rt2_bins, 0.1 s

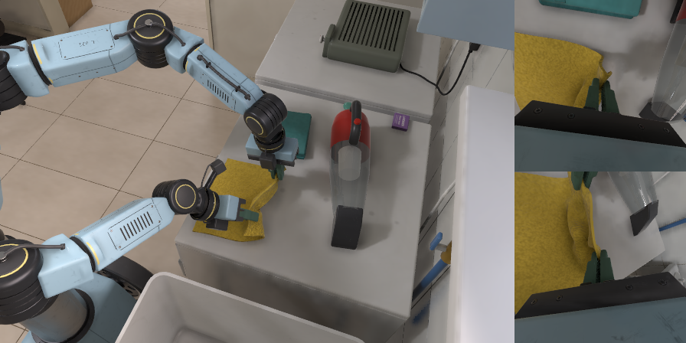R 560 256 64, 60 43 -67, 78 -14 61, 3. L 579 394 62, 15 7 -99, 99 0 15, 7. Camera 724 -198 858, -19 58 -79, 94 33 1

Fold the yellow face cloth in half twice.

0 127 128 129 128 128 128 255 127 128 129 128 128 128 239
